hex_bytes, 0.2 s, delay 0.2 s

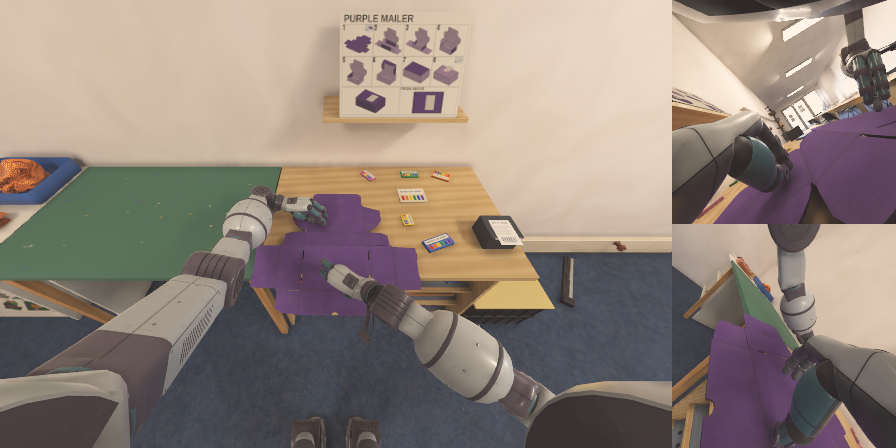R 4 715 358, -13 87 47, -78 -38 50, 83, tips 17 8 152, 30 111 154, 6 111 154. L -59 713 616, 69 72 -9, -71 70 8, 0, tips 21 -56 152, 30 -66 155, 6 -61 153. Base. Head 0 50. Camera 1544, 0 76 65, 100 0 0

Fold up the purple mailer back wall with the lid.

7F68227EA96C7CF7B33D88087F0800800800800800800800800800800800800800FF6800800800800800800800800800800800800800800
